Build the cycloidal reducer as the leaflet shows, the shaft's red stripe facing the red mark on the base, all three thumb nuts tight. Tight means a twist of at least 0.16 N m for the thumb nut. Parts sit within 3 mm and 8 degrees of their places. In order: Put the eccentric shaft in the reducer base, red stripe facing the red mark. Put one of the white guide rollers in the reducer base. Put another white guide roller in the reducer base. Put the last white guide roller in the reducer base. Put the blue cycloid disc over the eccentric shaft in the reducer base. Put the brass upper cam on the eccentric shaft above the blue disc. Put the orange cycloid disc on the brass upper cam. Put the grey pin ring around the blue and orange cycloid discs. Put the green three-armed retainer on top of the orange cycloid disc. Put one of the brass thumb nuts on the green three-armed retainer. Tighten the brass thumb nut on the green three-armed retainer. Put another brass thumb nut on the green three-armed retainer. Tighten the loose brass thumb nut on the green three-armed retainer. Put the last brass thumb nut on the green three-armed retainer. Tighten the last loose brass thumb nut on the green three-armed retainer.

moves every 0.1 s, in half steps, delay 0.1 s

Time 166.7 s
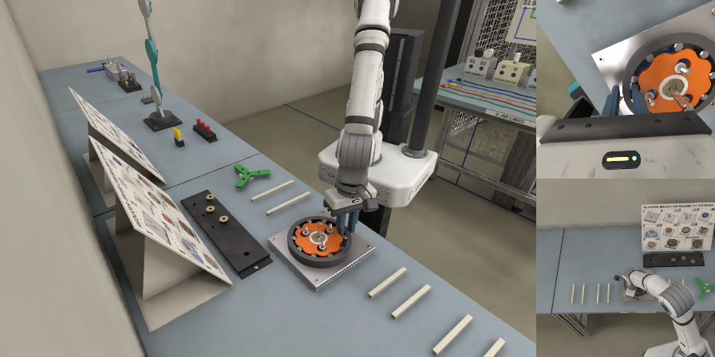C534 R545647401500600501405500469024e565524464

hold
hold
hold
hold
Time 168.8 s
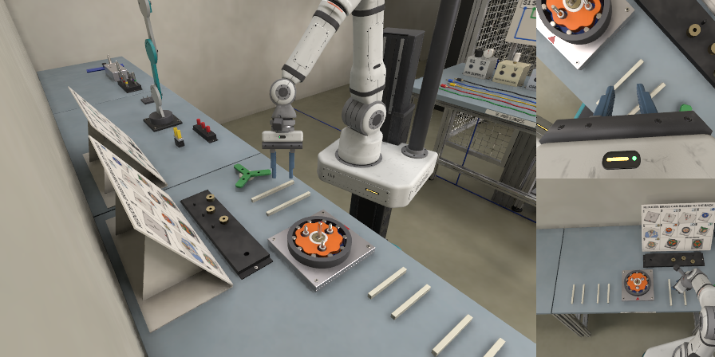C534 R504634448495591459401501512036e567515501

R428498582482522504500
R428500582482522504500
R425502581481522507500
R429510575482520508500
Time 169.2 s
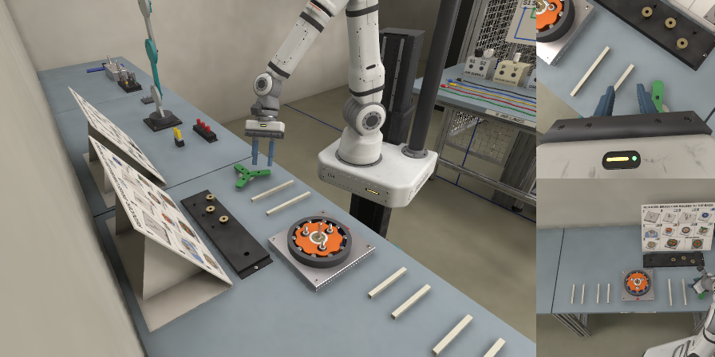C534 R489633465486584448404501528036e559516504

R444536555487516506500
R461562529493512503500
R477564508496506502500
R491550500
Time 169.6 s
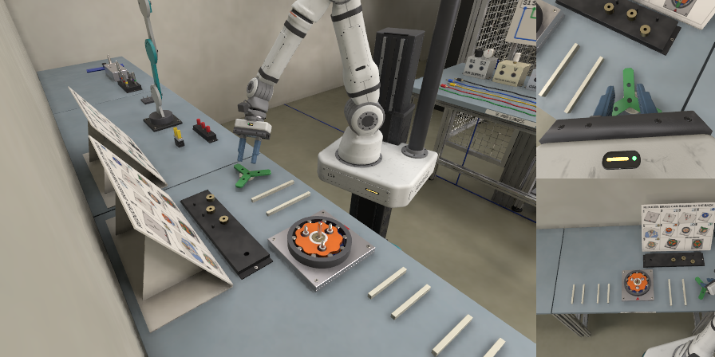C534 R479642474477579443407501538036e544520507

R499526498
hold
hold
hold
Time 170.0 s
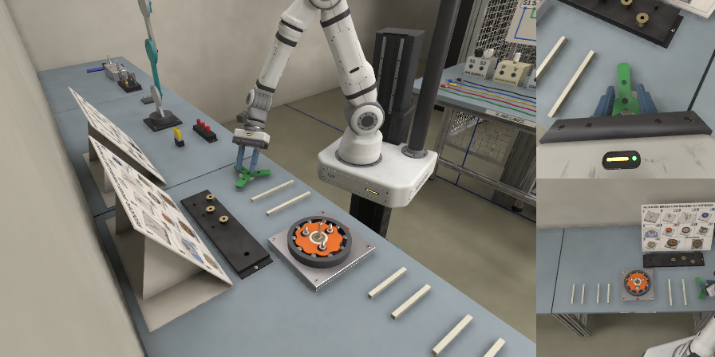C534 R478647474477578442408500538036e541521507

R497508488500502500500
R495518480
R498524481
R498524492
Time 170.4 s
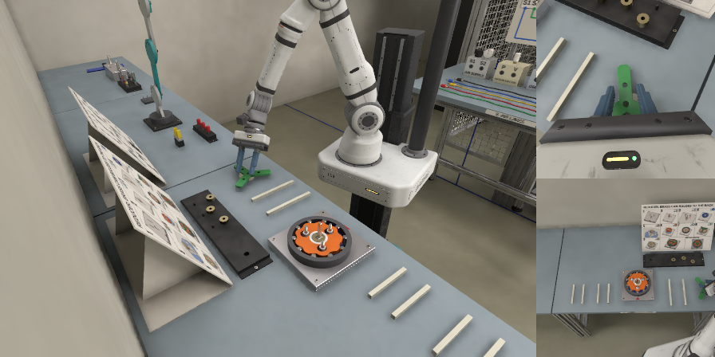C534 R478649471476578443408500539036e538523505

R501514497
hold
hold
R500500500500502500475
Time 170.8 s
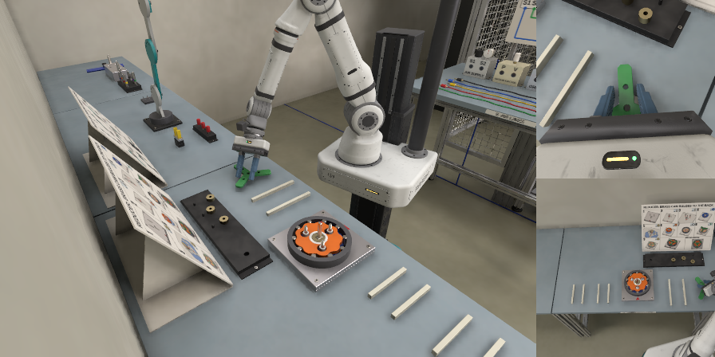C534 R478652471476578443408500539036e536523505

hold
R500500500500500500500
hold
hold
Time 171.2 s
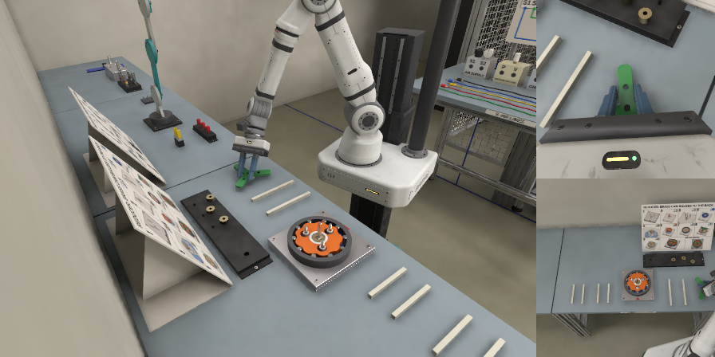C534 R478652471476578443408500539024e536523505

hold
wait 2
R500472500
R500442500
R502416499
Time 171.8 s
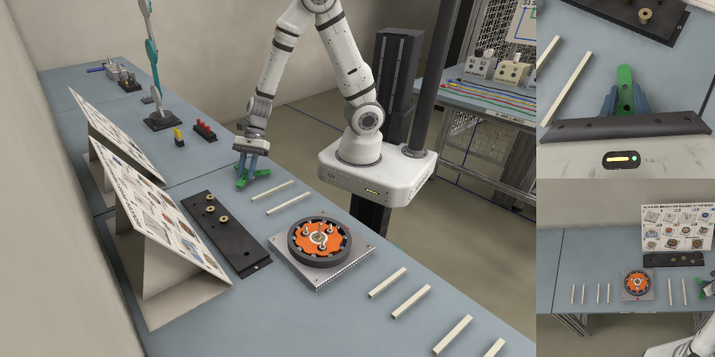C534 R478646471476578443408500539024e541521505

R506408493500498500500
R522418466500494500500
R541438432500488500500
R554464408500484500500
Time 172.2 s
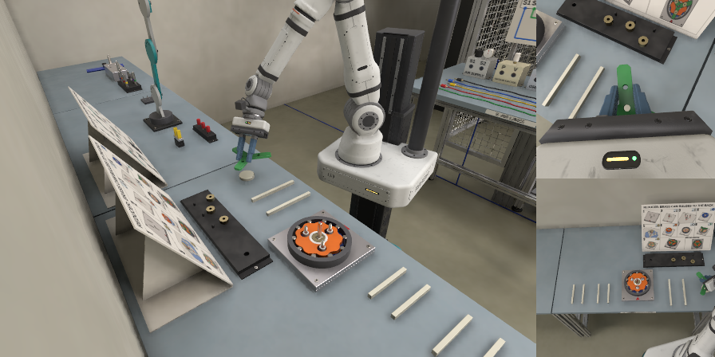C534 R481631466477578442407500537024e559516504

R558484402499482498500
R561496399497482499500
R563498398497482499500
R563496398498482501500
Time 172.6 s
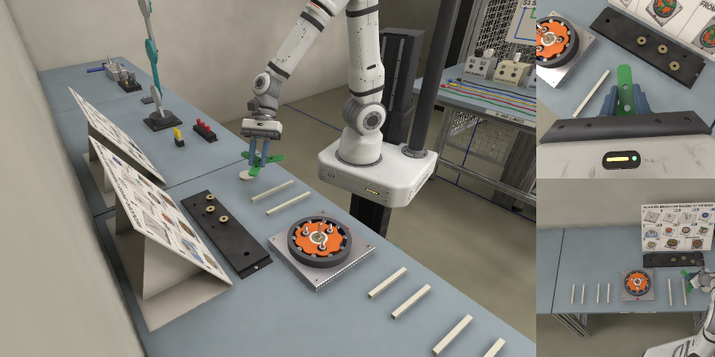C534 R493628446484579440403500525024e564515501

R561496399500484500500
R561498399500484500500
R562498396499482498500
R562498396497482499500
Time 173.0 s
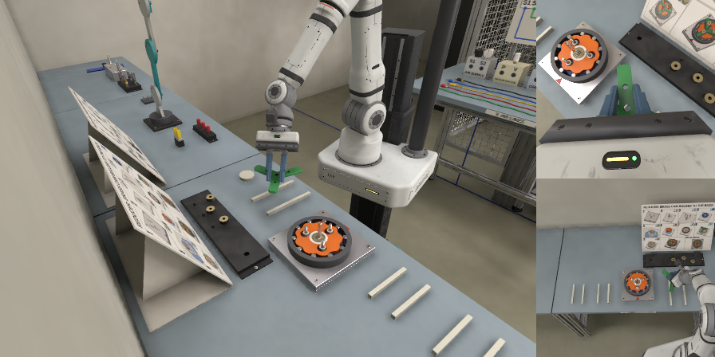C534 R507627422492579439401500512024e566515496

R561498399497482499500
R561498399498482501500
R561498399500482500500
R559496404500484500500
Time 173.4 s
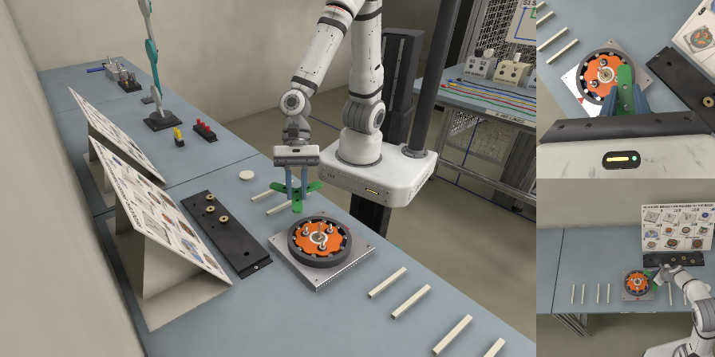C534 R518627404499578438400500501024e564516489

R551498415499486498500
R536510439499490498500
R521520464500492500500
R508518485
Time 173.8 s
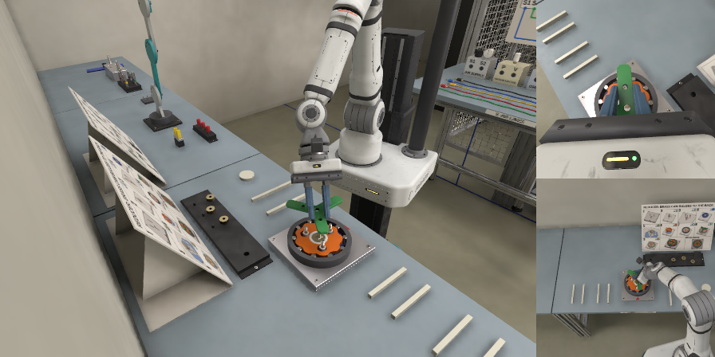C534 R528628389505579439400500492024e562518481

hold
hold
hold
hold
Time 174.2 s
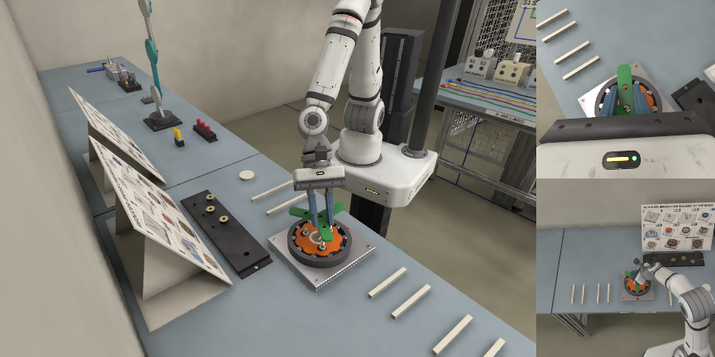C534 R528630388505579438400500491024e562519480

R500500500
R501504502500502500500
R501508502
R501512502
R500512500
R500512500
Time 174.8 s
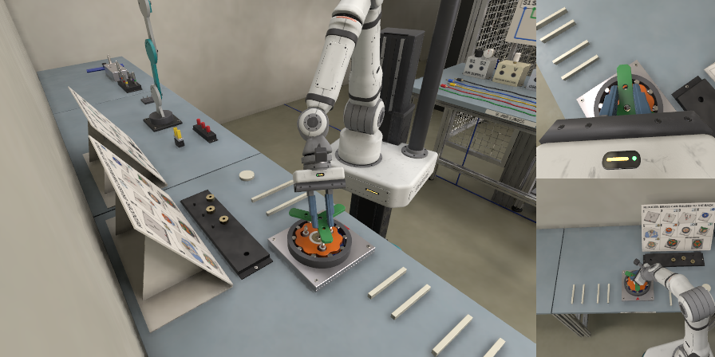C534 R528632388505579438400500492024e561519479

R501510502
R501512502
R500512500
R500512500
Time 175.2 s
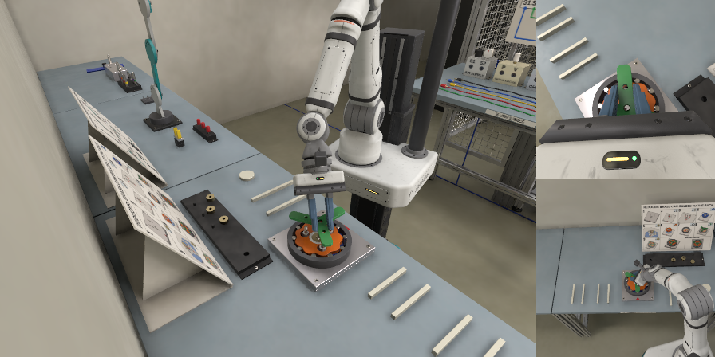C534 R528634388505579438400500492024e560520477

R500510500
R501510502
R501510502
R500512500
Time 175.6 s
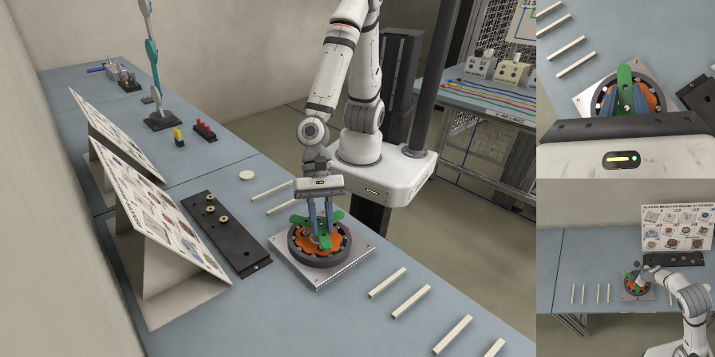C534 R528636388505579438400500492024e559520476

R500512500
R500512500
R501510502
R500510500
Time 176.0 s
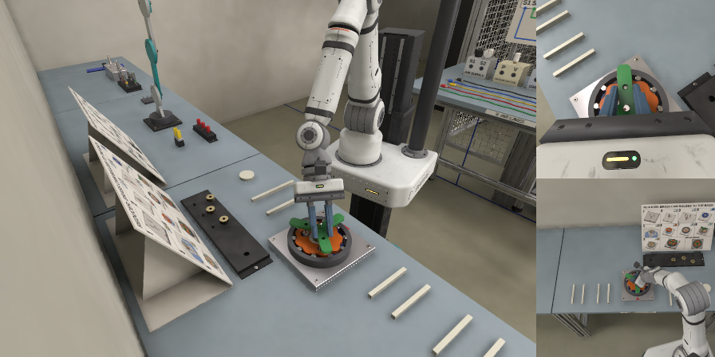C534 R528639388505579438400500492024e558521474

R498510501
R498512501
R501512502
R501512502
